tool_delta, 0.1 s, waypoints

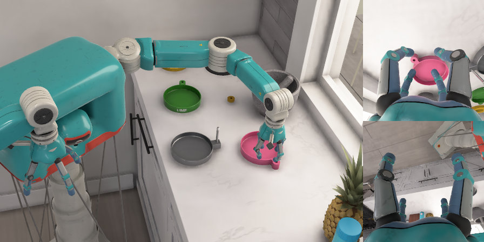R -290 922 855, 0 100 0, 70 0 72, 126, tips 0 -73 123, 72 0 123, 0 72 123, -72 0 123. L 312 1180 1210, 0 100 0, -86 -1 -51, 57, tips 0 37 123, 34 0 123, 0 -34 123, -34 0 123. Base. Camera 1284, 1 66 75, 100 -2 0

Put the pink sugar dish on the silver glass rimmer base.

R500500499500500500500 L484457523500500500490t500493499i492500497m500508497r508500497 B501500500
